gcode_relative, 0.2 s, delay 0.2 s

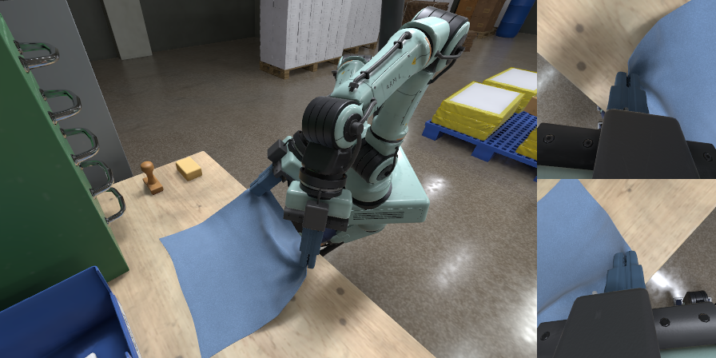R 216 381 974, 67 6 -74, 10 -99 1, 2. L 108 544 972, 5 32 -95, 99 -16 0, 2. Camera 152 819 1354, 7 -78 -63, -99 -11 1

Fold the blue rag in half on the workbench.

T1 G91 G1 X-1.9 Y-15.5 Z39.3 A0.1 B-0.2 C3.0 S0.0
T2 G91 G1 X-10.7 Y-22.2 Z39.3 A0.2 B-0.2 C2.9 S0.0
